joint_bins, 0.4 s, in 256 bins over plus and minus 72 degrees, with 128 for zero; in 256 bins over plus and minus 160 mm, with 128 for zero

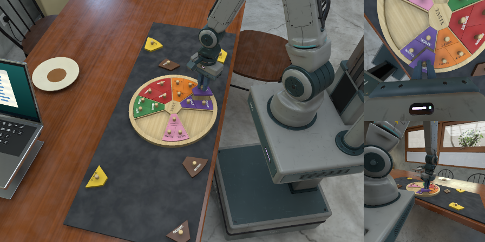R joints 60 22 24 140 -2 18 -81, 332 -176 804, 11 10 -99, 70 -71 0, 12. Torso joints 450. Base. Camera 499 556 1661, -7 -56 -82, -99 13 -1

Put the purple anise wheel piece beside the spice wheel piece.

110 132 115 124 119 134 142 0 128 128 128 128
